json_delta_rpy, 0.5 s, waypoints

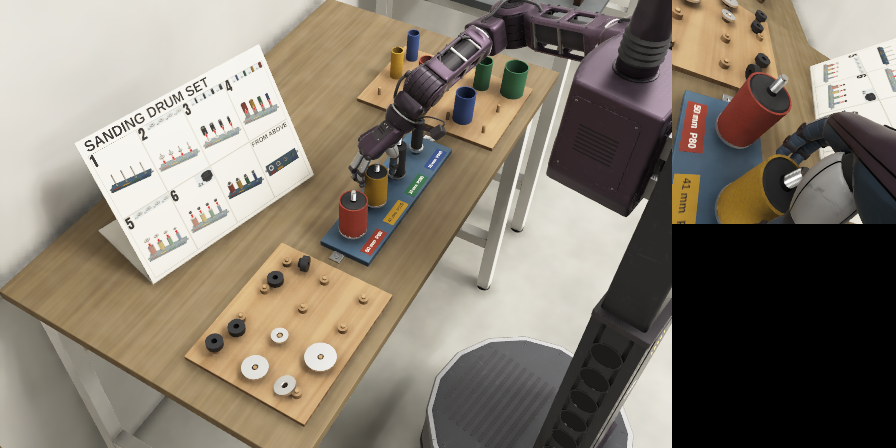R 421 141 86, 0 1 -100, 42 91 1, 56, tips 13 5 105, 20 74 105, 6 73 105, -8 34 51, -19 34 46. Base. Camera -213 974 1107, 44 -50 -74, -75 -66 0

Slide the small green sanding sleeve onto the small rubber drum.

{"arm": {"position": {"x": 3.5, "y": -29.0, "z": 65.6}, "rotation": {"roll": 0.1, "pitch": 0.0, "yaw": -0.5}, "grip": 0.69, "thumb": {"thumb_x": 0.0, "thumb_y": 1.1, "thumb_z": -0.1}, "index": {"index_x": 0.0, "index_y": 0.4, "index_z": -0.4}, "middle": {"middle_x": -0.1, "middle_y": 0.5, "middle_z": -0.5}, "ring": {"ring_x": 0.0, "ring_y": -0.1, "ring_z": 4.0}, "little": {"little_x": 0.8, "little_y": -0.9, "little_z": 2.5}}, "base": {"forward": 0.0, "left": 0.1, "turn_left": 0.0}}
